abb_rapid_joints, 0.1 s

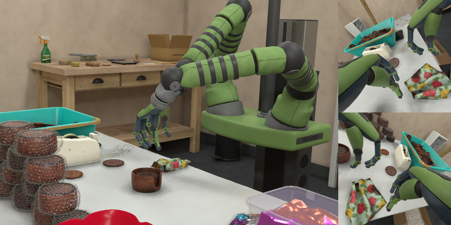R joints -72 59 -54 108 2 22 63, 594 20 100, -3 11 -99, 87 -49 -8, 29, tips 15 18 147, 23 62 143, 6 62 143. L joints 23 60 49 75 -36 54 -46, 713 119 98, -11 3 -99, -31 95 7, 27, tips 15 -19 147, 23 -60 144, 6 -61 144. Torso joints 389. Camera 1652 1312 502, -63 -75 -19, -77 64 3
T_ROB_R: MoveAbsJ [-71.7,58.8,-54.5,107.7,1.7,21.6,62.9], vmax, fine, tool0;
T_ROB_R: g_MoveTo 29.4;
T_ROB_R: Set_thumb [15.4,17.7,146.6];
T_ROB_R: Set_index [23.1,61.7,143.0];
T_ROB_R: Set_middle [5.9,62.4,143.1];
T_ROB_L: MoveAbsJ [23.3,59.9,49.4,75.0,-36.2,54.1,-45.7], vmax, fine, tool0;
T_ROB_L: g_MoveTo 26.8;
T_ROB_L: Set_thumb [14.9,-18.8,146.6];
T_ROB_L: Set_index [23.2,-60.3,143.6];
T_ROB_L: Set_middle [5.7,-60.9,143.6];
Set_torso [388.5];

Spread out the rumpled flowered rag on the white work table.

T_ROB_R: MoveAbsJ [-73.9,63.8,-56.3,108.7,5.5,22.2,69.9], vmax, fine, tool0;
T_ROB_R: g_MoveTo 30.7;
T_ROB_R: Set_thumb [15.4,18.3,146.7];
T_ROB_R: Set_index [23.1,63.3,143.3];
T_ROB_R: Set_middle [5.9,63.7,143.4];
T_ROB_L: MoveAbsJ [21.7,62.6,49.4,75.7,-37.0,54.3,-48.9], vmax, fine, tool0;
T_ROB_L: g_MoveTo 26.7;
T_ROB_L: Set_thumb [14.9,-20.8,146.6];
T_ROB_L: Set_index [23.2,-61.7,143.8];
T_ROB_L: Set_middle [5.7,-62.1,143.8];
